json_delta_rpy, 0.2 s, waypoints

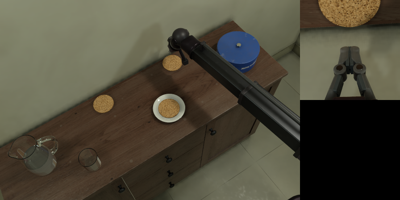R 1090 127 93, 41 0 -91, 0 100 0, 0. Camera 275 620 1286, 46 -19 -86, -52 -85 -9

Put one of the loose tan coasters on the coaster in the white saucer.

{"arm": {"position": {"x": 0.0, "y": 0.0, "z": -27.2}, "rotation": {"roll": -0.3, "pitch": -0.1, "yaw": 0.0}}}
